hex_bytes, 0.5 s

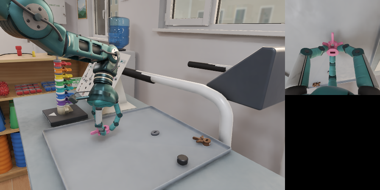R -113 319 602, 5 100 7, 17 -8 98, 26, tips 0 -22 153, 20 12 153, -16 9 152. Base. Camera 1231, 1 31 95, 100 -4 0

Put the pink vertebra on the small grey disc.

8E188F80D79B7D2CA1EC88008008008008008008008007F8800800800
